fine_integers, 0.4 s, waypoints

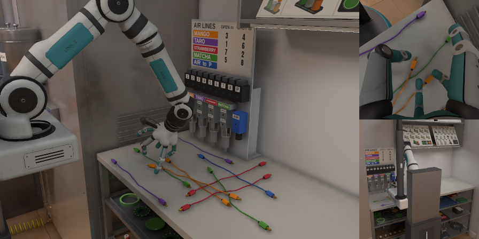R 505 67 74, -18 55 -81, 98 5 -19, 62, tips 0 -39 143, 90 -29 145, 23 31 143, -23 32 142, -89 -29 144. Base. Camera -84 -932 594, 55 77 -32, 81 -58 0
50521,6747,7396,-18213,-18016,-3625,6230,0,-3921,14259,9009,-2901,14451,2283,3136,14283,-2333,3182,14240,-8950,-2938,14432,0,0,0

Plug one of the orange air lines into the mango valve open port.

50640,6990,7213,-18120,-22340,-1076,3327,0,-2592,13247,11285,-3660,12953,1348,1900,13288,-1339,1855,13247,-11251,-3711,12902,-8,-19,-4
